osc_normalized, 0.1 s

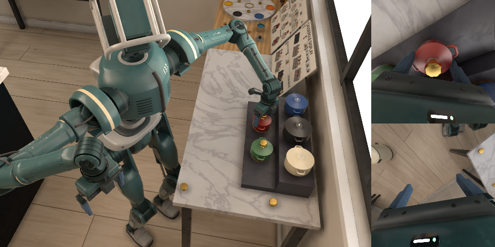R 275 -381 380, 0 0 -100, 0 100 0, 110. L 380 434 80, 0 0 -100, 20 98 0, 84. Base. Camera 737 -598 1216, -41 52 -75, 78 63 1

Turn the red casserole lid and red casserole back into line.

[0.000, 0.000, 0.000, 0.000, 0.000, 0.000, -1.00, 0.006, 0.011, 0.000, 0.000, 0.000, 0.000, -0.41, 0.000, 0.000, 0.000]
